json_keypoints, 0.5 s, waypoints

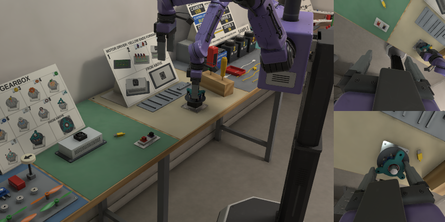R 424 -36 86, 0 0 -100, 17 -99 0, 80. L 480 251 374, 0 0 -100, 0 -100 0, 94. Base. Camera 31 1603 895, 27 -83 -48, -95 -32 2
{"right": {"points": [423.9, -35.9, 206.5, 415.6, 13.4, 86.5, 432.6, -85.0, 86.4]}, "left": {"points": [480.4, 251.1, 493.9, 480.4, 194.1, 373.9, 480.4, 308.1, 373.9]}, "base": [0.0, 0.0, 0.000]}

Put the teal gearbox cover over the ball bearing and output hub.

{"right": {"points": [423.9, -35.3, 204.9, 414.4, 20.8, 84.9, 433.8, -91.5, 85.0]}, "left": {"points": [480.5, 250.9, 493.9, 480.5, 193.9, 373.8, 480.5, 307.9, 373.9]}}
